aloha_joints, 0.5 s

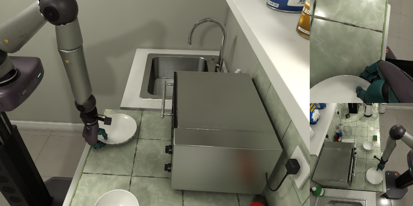R joints 8 62 4 117 5 -1 108, 410 11 28, 32 56 -76, -38 -66 -65, 7, tips 15 44 121, 21 65 125, 4 66 125, -13 66 121, -27 65 109. Torso joints 931. Camera 681 -711 820, -5 78 -62, 100 7 0
[0.135, 1.085, 0.062, 2.048, 0.085, -0.016, 1.893, 0.07, 0.015, 0.044, 0.121, 0.021, 0.065, 0.125, 0.004, 0.066, 0.125, -0.013, 0.066, 0.121, -0.027, 0.065, 0.109, 0.931]

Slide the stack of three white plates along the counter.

[0.432, 1.078, 0.056, 2.084, -0.075, -0.027, 1.700, 0.00, 0.017, 0.056, 0.116, 0.020, 0.054, 0.121, 0.005, 0.059, 0.122, -0.012, 0.062, 0.120, -0.027, 0.065, 0.109, 0.931]
